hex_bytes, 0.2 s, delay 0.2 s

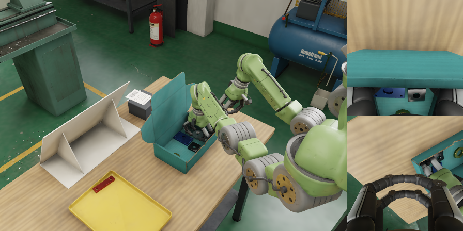R 240 886 1001, -23 97 0, -87 -20 -46, 0, tips 19 -6 129, 18 4 130, -18 5 130, -18 -5 131. L 114 1016 977, 0 100 0, 80 0 -60, 36, tips 19 27 131, 18 -25 130, -18 -25 130, -18 28 130. Base. Camera 1018, 0 67 74, 100 0 0

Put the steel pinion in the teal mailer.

800800800800800800FF2800800800800800800800800800800800800800800800800800800B0280181B80D8007D88048007D8804800828802800800800
